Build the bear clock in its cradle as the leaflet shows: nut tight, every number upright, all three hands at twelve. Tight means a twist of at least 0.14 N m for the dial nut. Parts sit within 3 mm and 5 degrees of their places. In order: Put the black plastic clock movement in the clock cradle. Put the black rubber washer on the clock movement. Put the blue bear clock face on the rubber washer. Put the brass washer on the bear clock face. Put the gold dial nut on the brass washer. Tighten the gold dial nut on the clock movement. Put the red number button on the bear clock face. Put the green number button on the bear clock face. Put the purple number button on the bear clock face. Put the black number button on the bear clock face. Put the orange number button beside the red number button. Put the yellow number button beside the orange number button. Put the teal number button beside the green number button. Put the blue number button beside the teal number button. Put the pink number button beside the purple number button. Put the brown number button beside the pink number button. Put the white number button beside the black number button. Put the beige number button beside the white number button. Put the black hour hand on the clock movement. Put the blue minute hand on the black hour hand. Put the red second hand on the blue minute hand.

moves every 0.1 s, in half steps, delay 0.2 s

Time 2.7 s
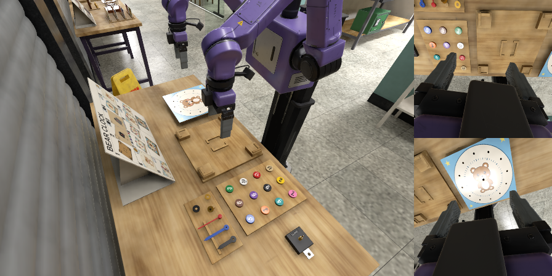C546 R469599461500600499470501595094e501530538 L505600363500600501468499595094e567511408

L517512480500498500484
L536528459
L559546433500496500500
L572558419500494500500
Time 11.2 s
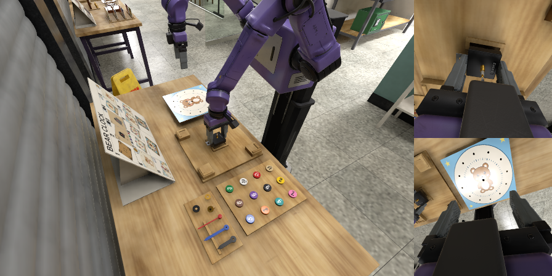C546 R469599461500600499470501595094e501530538 L507650394501600500588499548055e550523396

hold
hold
L500506500505500512500
L498510501507502523500
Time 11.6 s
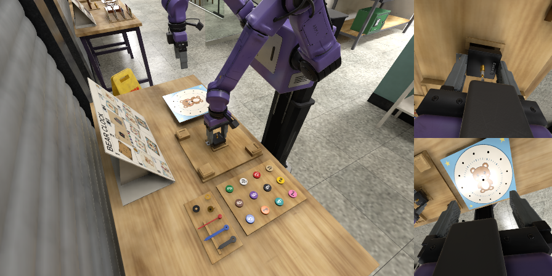C546 R469599462500600499470501595094e501530538 L507650394501600500588499548055e550523396

L498514501
L500512500503500513500
L504510499
L507506499500500500500
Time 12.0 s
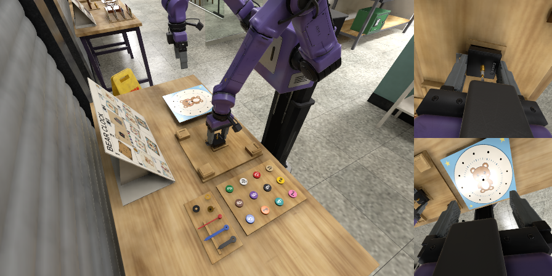C546 R469599462500600499470501595094e501530538 L507652395491600503588506547055e551523393

L507506499499500493500
L504508499497500487500
L500512500496500483500
L498512501494500484500
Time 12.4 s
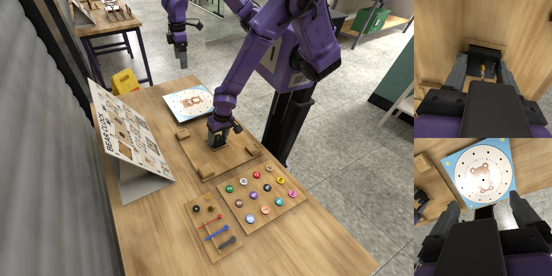C546 R469599462500600499470501595094e501530538 L507653394492600503588506547055e551524393

L498510501495500488500
hold
hold
hold
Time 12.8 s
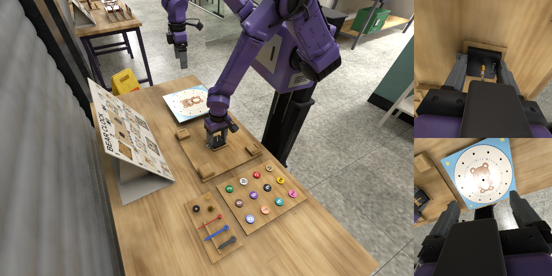C546 R469599462500600499470501595094e501530538 L507655394501600500588499547055e547526396

hold
L500502500500500500514
L500502500500500500510
L500502500
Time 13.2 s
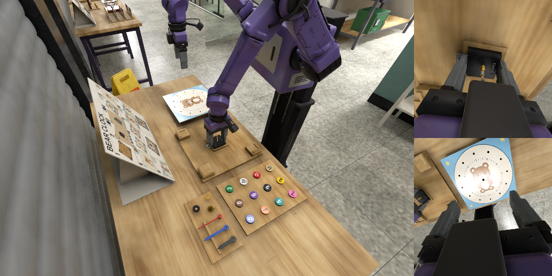C546 R469599462500600499470501595094e501530538 L507655394501600500588499547055e546526396

hold
L500496500
L502474499
L500448494
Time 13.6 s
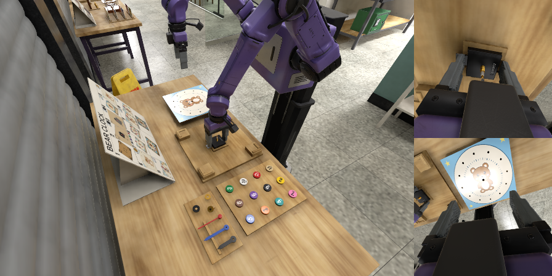C546 R469599462500600499470501595094e501530538 L507655394501600500588499547065e546526396

L496430480500496500500
L489428460500492500500
L478448423500480500500
L471472393500468500500
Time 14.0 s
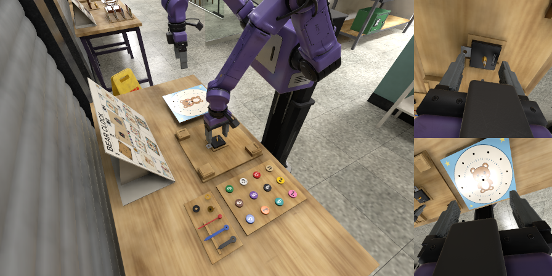C546 R469599462500600499470501595094e501530538 L507647393501600500588499548065e551522395

L465492371500458500500
L463498366499454498500
L466498366499454498500
L467496367500454500500
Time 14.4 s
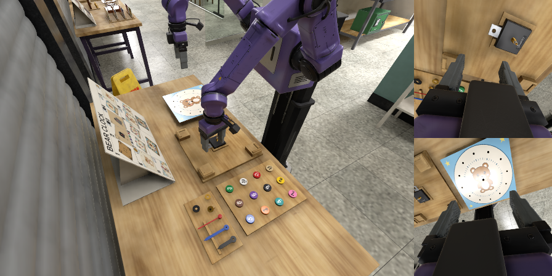C546 R469599462500600499470501595094e501530538 L502642375501600500577499564065e555522388

L465498369500454500500
L463500368498454501500
L460502368498456501500
L461504370498456501500
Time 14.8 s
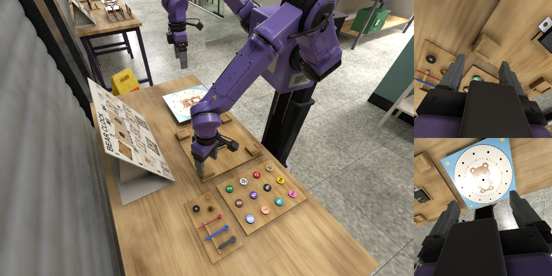C546 R469599462500600499470501595094e501530538 L496641352502600501557498582065e552529379

L463516378498462501500
L469530394497468500500
L477548425497480500500
L488556455498490501500
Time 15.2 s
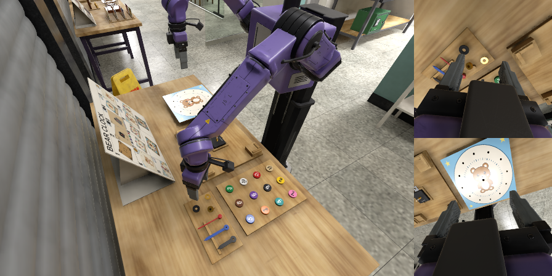C546 R469599462500600499470501595094e501530538 L489643331501600501535498594065e548541372

L493544482
L498522494
hold
hold
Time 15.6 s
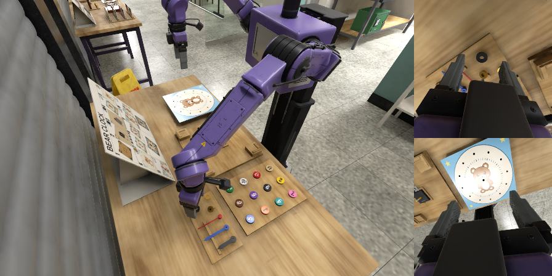C546 R469599461500600499470501595094e501530538 L487650323502600501528498596065e544553367

hold
hold
L500512500500500500475
L501524502
L501532502
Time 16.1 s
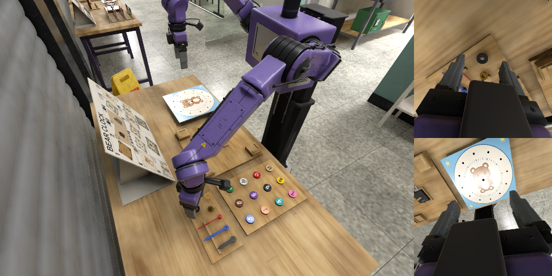C546 R469599462500600499470501595094e501530538 L487651323501600501529499596065e544554367

L500532500
L500522500
hold
hold
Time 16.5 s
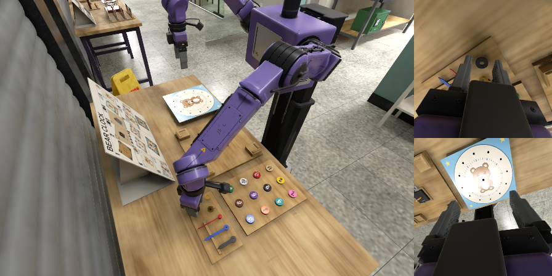C546 R469599462500600499470501595094e501530538 L487656323501600501528499596040e543556367

hold
hold
hold
L500500500500500500480
hold
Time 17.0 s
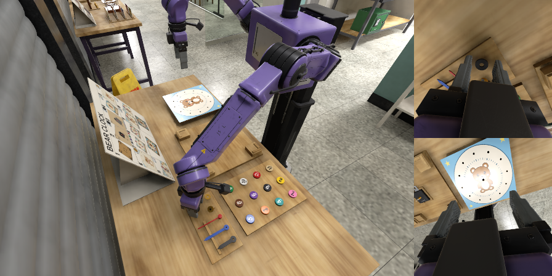C546 R469599462500600499470501595094e501530538 L487657323501600501529499596040e543557366

hold
hold
L500488500
L500466500500500500496
L502442506
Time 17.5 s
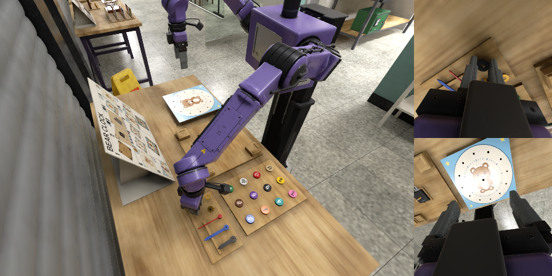C546 R469599462500600499470501595094e501530538 L487657323501600501529499596023e543557366

L507426520500498500500
L514430546500490500500
L522448577502478499500
L529470604502466499500
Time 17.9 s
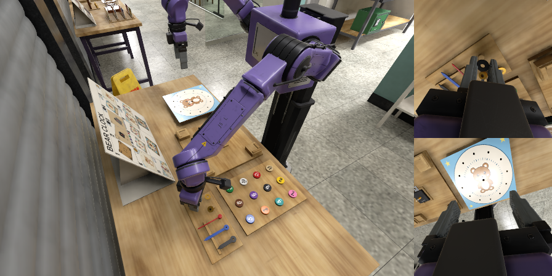C546 R469599461500600499470501595094e501530538 L487651323501600501529499596023e545551368

L534486619500460497500
L537494625500458497500
L539498628502458499500
L539500628502458499500e502446588
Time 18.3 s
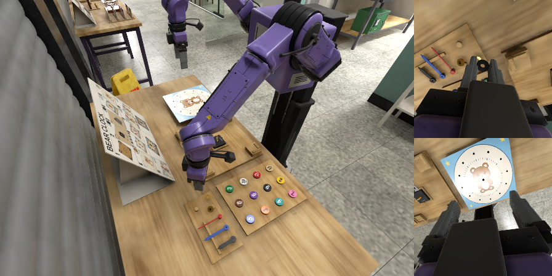C546 R469599462500600499470501595094e501530538 L491642339500600500512500599023e547537376

L538500629502458499500
L536500627502458499500
L536500627502458499500
L538502626500458500500
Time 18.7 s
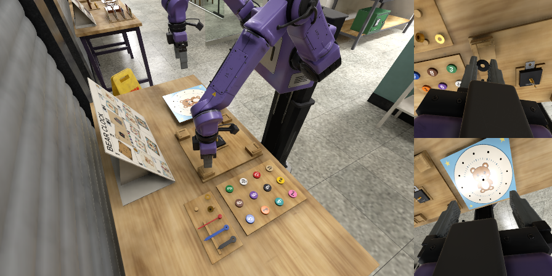C546 R469599462500600499470501595094e501530538 L497642360500600500488500599023e547527391

L538502626500458500500
L533508614502464499500
L526514591502474499500
L517518562503484500500
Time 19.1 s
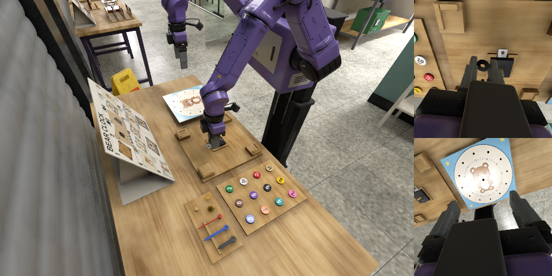C546 R469599462500600499470501595094e501530538 L503642382500600500464500593023e549521407

hold
hold
hold
hold
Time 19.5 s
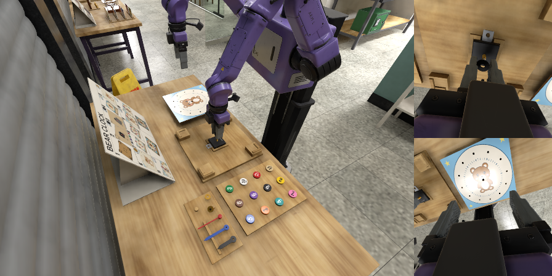C546 R469599462500600499470501595094e501530538 L507644395500600501453500588023e550520415

hold
hold
L498500501e503498485
Le508496464
Le511496445
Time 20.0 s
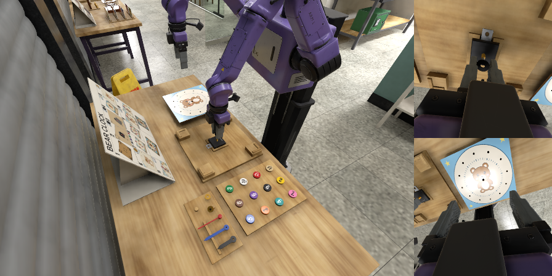C546 R469599462500600499470501595094e501530538 L507644395500600501452499588023e550520414

Le513496439
Le513498439
L500500500499500498500e512502444
L500502500493500495500e500506473
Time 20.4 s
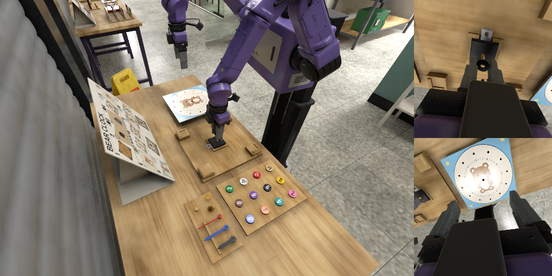C546 R469599462500600499470501595094e501530538 L506644395500600501452499588023e552520407

L500506500488500492500e488508508
L498508501482500492500
L498510501482500492500
L498512501486500493500
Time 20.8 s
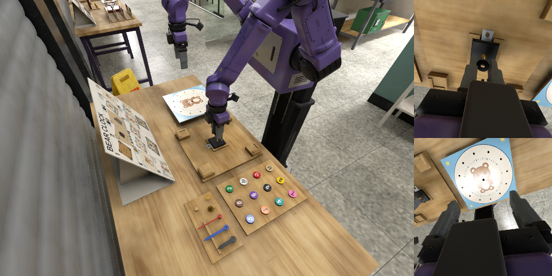C546 R469599461500600499470501595094e501530538 L506645395502600498452503588023e552520401

L500516500
L502520499
L502522499
L500518500
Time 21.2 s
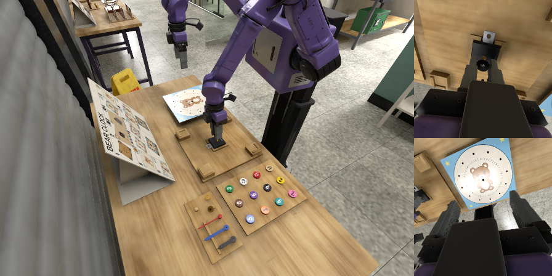C546 R469599462500600499470501595094e501530538 L506647395507599490453512587023e548522408

L498516501
L498512501
L500510500
hold
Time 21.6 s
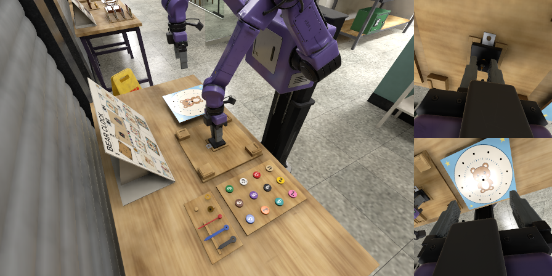C546 R469599462500600499470501595094e501530538 L506650395507599490453512587023e546524408

hold
hold
L499494498
L500482500
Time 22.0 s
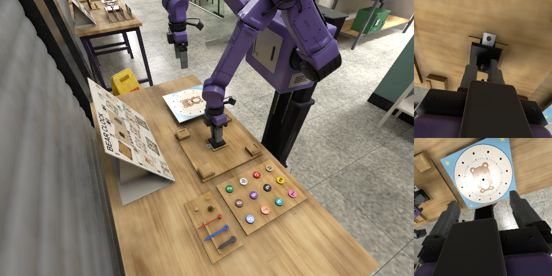C546 R469599462500600499470501595094e501530538 L506651395507599489453513587023e545525409

L501482502
hold
hold
hold
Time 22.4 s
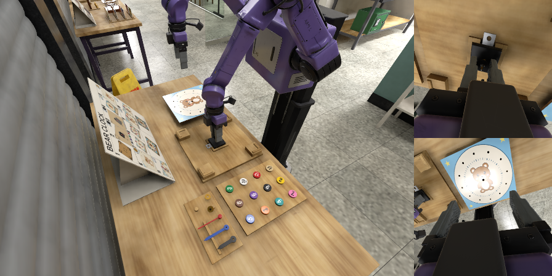C546 R469599462500600499470501595094e501530538 L506649395506599489453512587023e546524408

hold
hold
hold
L500502500
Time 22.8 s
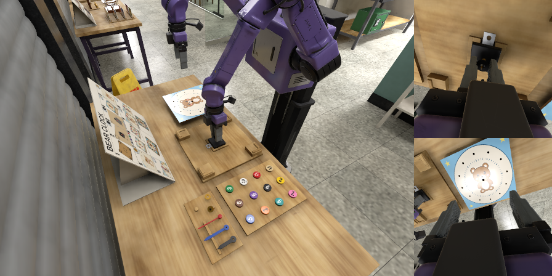C546 R469599462500600499470501595094e501530538 L506649395507599490453512587023e546523408

L500506500
L500510500
L502510499
L502508499
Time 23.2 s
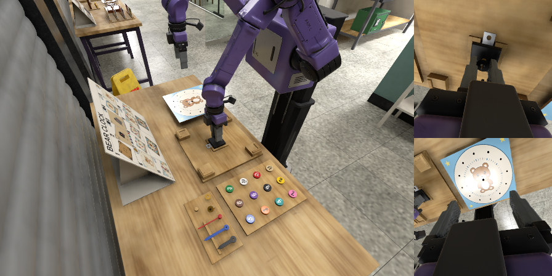C546 R469599462500600499470501595094e501530538 L506649395507599490453512587023e546524408

hold
L500502500
hold
hold
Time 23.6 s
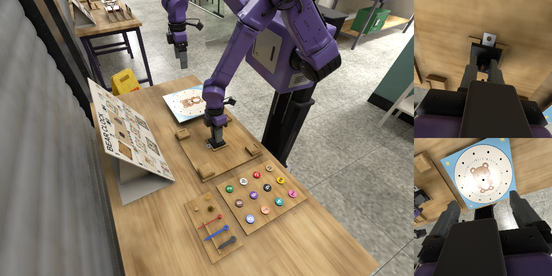C546 R469599462500600499470501595094e501530538 L506651395507599490453512587023e545524408

L500506500
L501510502
hold
hold
hold
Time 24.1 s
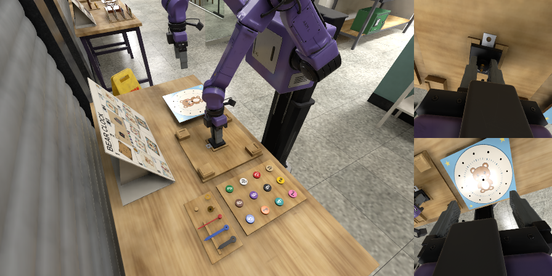C546 R469599462500600499470501595094e501530538 L506652395507599490453512587023e545525408

L500500500
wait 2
R496520514499498498460 L500500500500500500515
R491544529497496500460 L500496500500500500510
R485572550496492498460 L500478503
R484590564495490497500 L497454505
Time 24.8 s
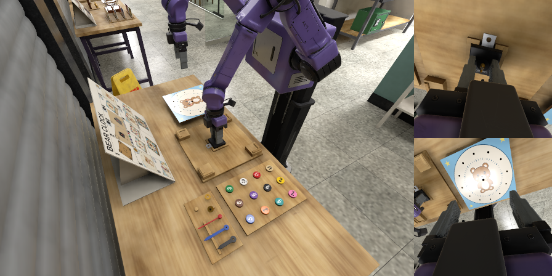C546 R469600462500600499469501595094e501530538 L506652395507599489453512587037e544525409

R484602573495490497500 L493440522503500500500
R483608575495490497460 L486442544505500503500
R483608575493490498460 L476460576511500506500
R483608575493490498470e490548556 L464480602515500508500
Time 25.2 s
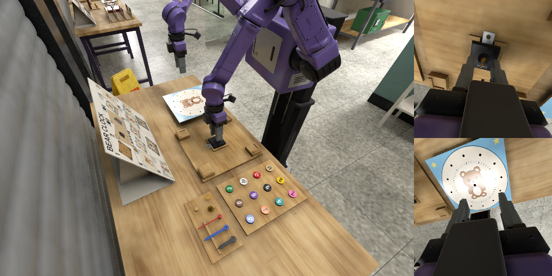C546 R466614472502600496465504593054e497536547 L506646396506599490453512587033e548522409

R482608574493490498500 L459494620519500510500
R482604571496490498500 L455500629522500510500
R486588560496490498500 L457504627522500510500
R491568545497492500500 L459510618520500511500
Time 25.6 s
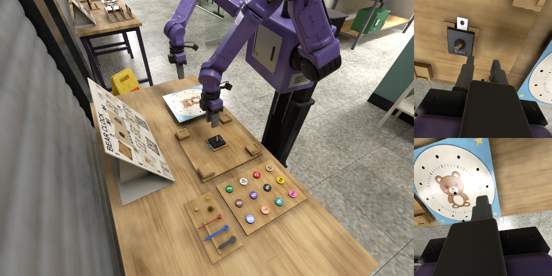C546 R463633484504600492459509591000e495545557 L501641411502600497452504588033e551520412

R494540527 L468522591515500508500
L478532564
R500504503500500500500 L489528533
hold
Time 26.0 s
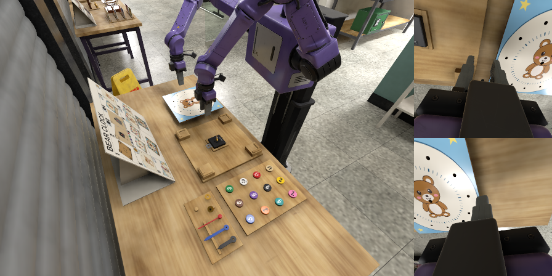C546 R461646493505599490455511588000e494551562 L494643431496600508453491588033e547522415

hold
hold
R500514497 L500516497500500500467
R499530496 L500532494
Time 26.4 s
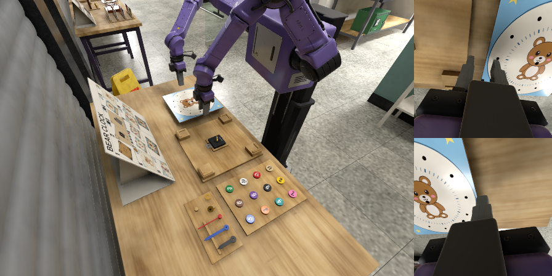C546 R461646493505599490455511588000e494552563 L492646436496599510453490587033e544525417

R499544496 L499546493
R497544497 L498546494
R500534494 L500536500
R503522492498500501500 L500522506
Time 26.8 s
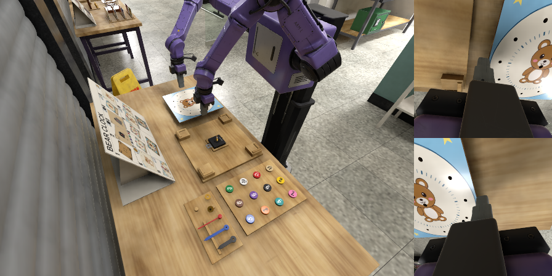C546 R461650493505599490455511588000e493553561 L492650435496599510452490587000e542527417

R506510489 L498510510
R508500488 L494502511
R506482492 L494484508
R505464493 L494466505
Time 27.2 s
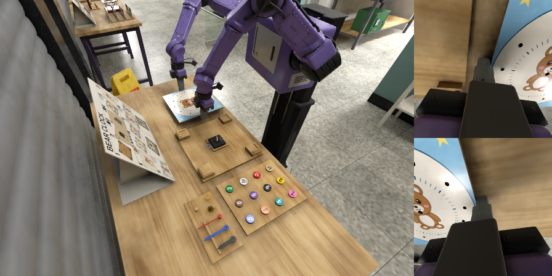C546 R461655492505599490455511588000e491555560 L492655435496599510453490587000e539531417

R505448493 L496448501
R506442489 L499442498
R513446478 L505444488
R520452462 L512452474
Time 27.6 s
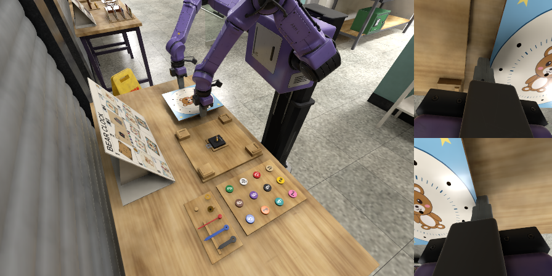C546 R461651491504599490455510589000e492553560 L491651436496600509453490587000e541528418

R530464437 L519464449e535472451
R540474415 L529476427
R546486397 L539486408
R549492389e479488415 L544492398
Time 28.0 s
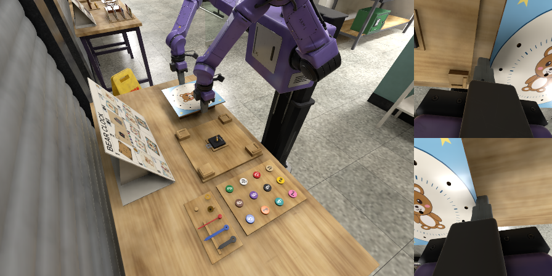C546 R463643487504599490455510589000e493550559 L493643431496600509453491588000e547523414

R551496385 L546496394
R552496380 L544496395
R552496380 L546498394
R551496382 L546496394
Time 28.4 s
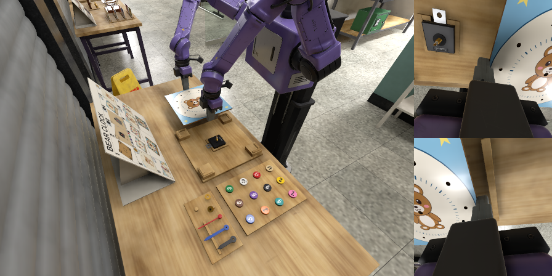C546 R471641470504600491455510589000e490547545 L501642414496600509453490588000e553520402

R551496385 L547498393
R551496385 L546498394
R549496386 L549500394
R551496387e512510404 L547498396
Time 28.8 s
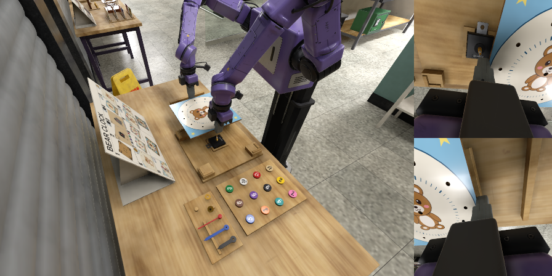C546 R479641451504600491455510589000e488548529 L509641395496599509453490588000e560518391

R547500393 L545502403
R545506403 L540506412
R535518425 L530518434
R524526448 L519524457
